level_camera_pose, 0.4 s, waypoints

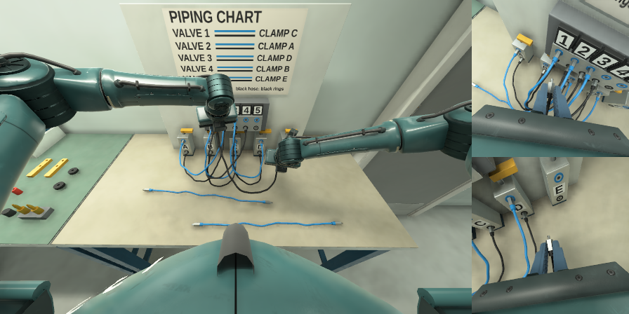R 164 459 423, 8 83 56, 99 2 -17, 11. L -72 317 464, -16 82 55, 96 1 27, 13. Base. Head 0 45. Camera 568, 0 71 71, 100 0 0
R541615356508583556599502483011 L482579366484582555596501527013 B500500500 E500500

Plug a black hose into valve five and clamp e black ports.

R557623371501582557600502496000 L516582371496582557600500506000 E500499
